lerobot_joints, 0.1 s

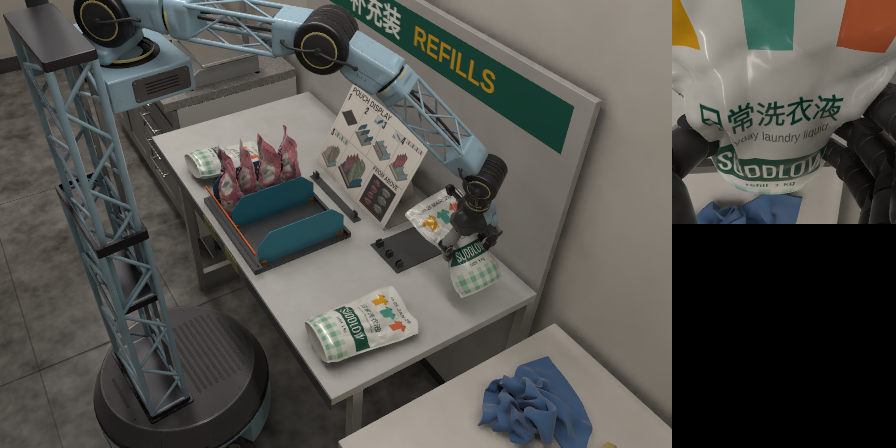R joints 53 85 0 47 18 53 -59, 630 -643 170, 15 19 -97, 99 -10 14, 78, tips 0 -55 176, 30 48 178, 0 46 179, -30 42 178. Torso joints 918. Camera -361 -1431 1301, 44 61 -66, 81 -59 0
{"j1.pos": 52.8, "j2.pos": 85.4, "j3.pos": -0.2, "j4.pos": 46.6, "j5.pos": 17.8, "j6.pos": 53.0, "j7.pos": -59.3, "grip.pos": 51, "thumb_x.pos": 0.0, "thumb_y.pos": -55.4, "thumb_z.pos": 175.7, "index_x.pos": 30.3, "index_y.pos": 48.2, "index_z.pos": 178.2, "middle_x.pos": 0.0, "middle_y.pos": 45.6, "middle_z.pos": 178.8, "ring_x.pos": -30.3, "ring_y.pos": 41.9, "ring_z.pos": 178.5, "t1.pos": 918.4}

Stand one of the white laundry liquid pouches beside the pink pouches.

{"j1.pos": 56.1, "j2.pos": 86.6, "j3.pos": 1.5, "j4.pos": 45.1, "j5.pos": 23.8, "j6.pos": 56.4, "j7.pos": -48.5, "grip.pos": 42, "thumb_x.pos": 0.0, "thumb_y.pos": -47.0, "thumb_z.pos": 175.7, "index_x.pos": 30.3, "index_y.pos": 46.3, "index_z.pos": 178.2, "middle_x.pos": 0.0, "middle_y.pos": 39.1, "middle_z.pos": 177.8, "ring_x.pos": -30.3, "ring_y.pos": 37.5, "ring_z.pos": 177.5, "t1.pos": 918.7}
